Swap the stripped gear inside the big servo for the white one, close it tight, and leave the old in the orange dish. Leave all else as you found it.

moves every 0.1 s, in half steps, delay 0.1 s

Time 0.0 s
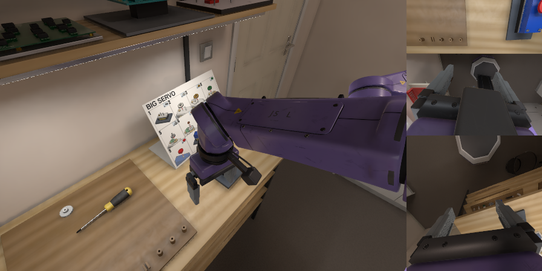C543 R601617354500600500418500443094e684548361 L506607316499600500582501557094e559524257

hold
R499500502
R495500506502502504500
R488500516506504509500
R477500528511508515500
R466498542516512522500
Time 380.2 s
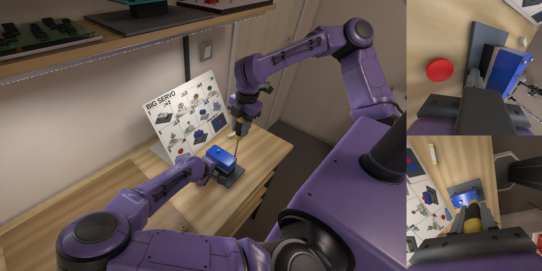C543 R532611374500600500549500413030e609543403 L513663369542577547552437557000e461581275

R500506500499662499500e507438435
R500506500500664500500
R499506501500664500500e501444426
R499506501500664500500
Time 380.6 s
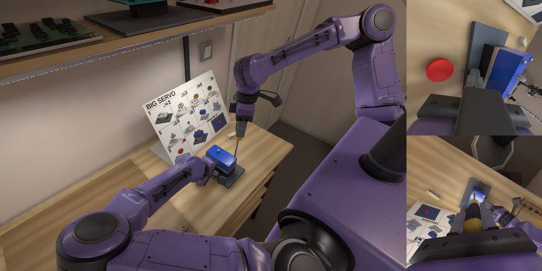C543 R532611374500600500466500406030e610533393 L513663369542577547552437557000e461581275

R499506501500662500500
R499506501500662500500e494460422
R499506501500662500500e495476448
R500506503500664500500e497488472
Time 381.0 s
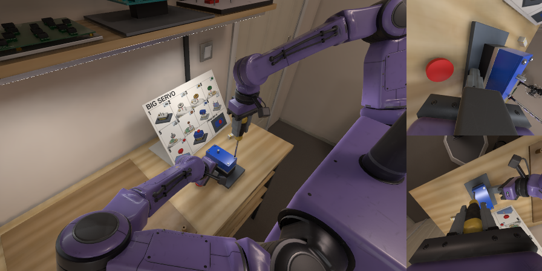C543 R532611374500600500407500464030e610527381 L513663369542577547552437557000e461581275

R499506504500664500500e495486465
R499506504500656500500
R500506503500614500500
R499506501501568499500
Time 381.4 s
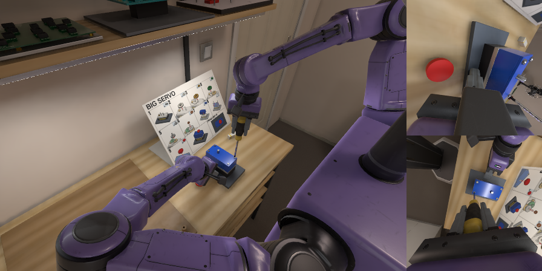C543 R532611374500600499410500543030e609524375 L513663369542577547552437557000e461581275

hold
hold
R500506503
hold
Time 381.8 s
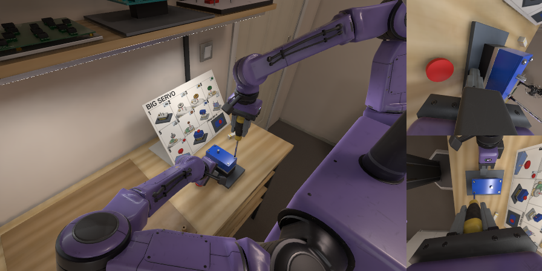C543 R532611374500600500416500554030e609524372 L513663369542577547552437557000e461581275

R500504503
R500494503
R500486503500492500500
R501484501500452500500e512512542
R500486500500406500500e513530585
R500494500500368500500e511544607
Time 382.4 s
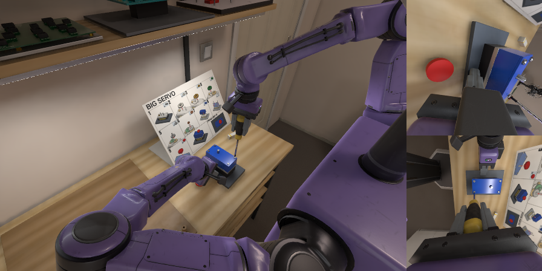C543 R532610374500600500410500544030e610525377 L513663369542577547552437557000e461581275

R497498503500350500500
R497500503500344500500e501554595
R497500503500342500500
R499500501500340500500
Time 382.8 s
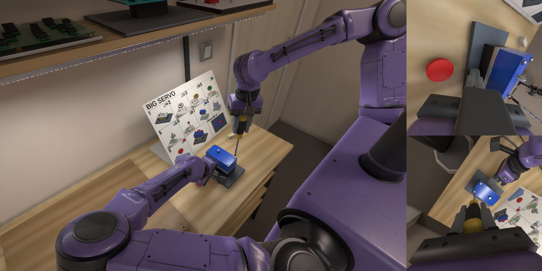C543 R532609374500600500405500468030e611533392 L513663369542577547552437558000e461581275

R500500503499340499500
R499500501499340499500
R499500501499340499500e490562560
R499500501500340500500
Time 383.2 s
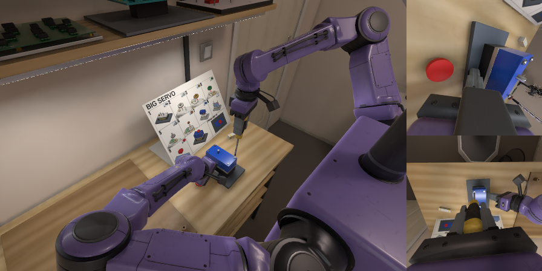C543 R532609374500600500462500408030e610541402 L513663369542577547552437558000e461581275

R499500501500340500500e489570555
R499500501500340500500
R499502501500340500500e484570546
R499500501500340500500
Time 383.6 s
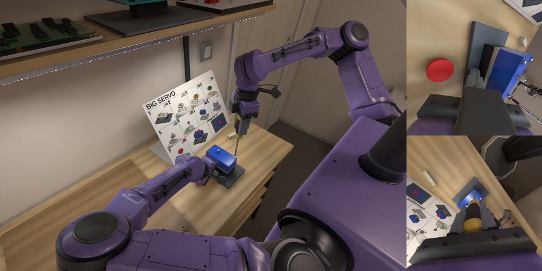C543 R532609374500600500545500411030e608551410 L513663369542577547552437557000e461581275

R499502501500340500500e481570537
R500500500500340500500
R499500501499340499500e478572529
R499500501500338500500
